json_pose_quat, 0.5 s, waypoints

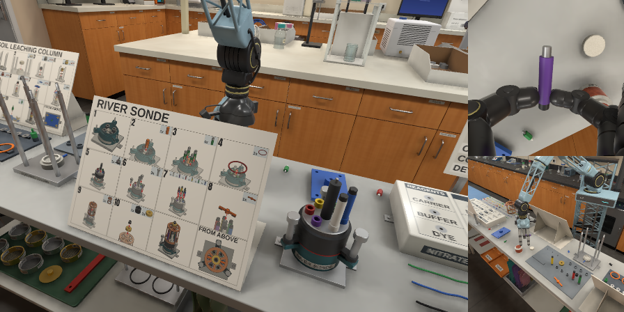R 674 -362 82, 0 0 -100, 82 58 0, 11, tips 0 -20 158, 30 109 170, 0 14 160, -30 101 173. Base. Camera 3 -413 480, 86 6 -51, 11 -99 6
{"arm": {"position": [0.674, -0.362, 0.082], "rotation": [0.002, 0.460, 0.888, -0.001], "gripper": 0.011, "thumb": [0.000, -0.020, 0.158], "index": [0.030, 0.109, 0.170], "middle": [0.000, 0.014, 0.160], "ring": [-0.030, 0.101, 0.173]}, "base": [0.000, 0.000, 0.000]}

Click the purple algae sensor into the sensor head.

{"arm": {"position": [0.691, -0.275, 0.079], "rotation": [0.010, 0.692, 0.722, 0.016], "gripper": 0.000, "thumb": [0.000, -0.016, 0.156], "index": [0.030, 0.110, 0.169], "middle": [0.000, 0.009, 0.158]}}
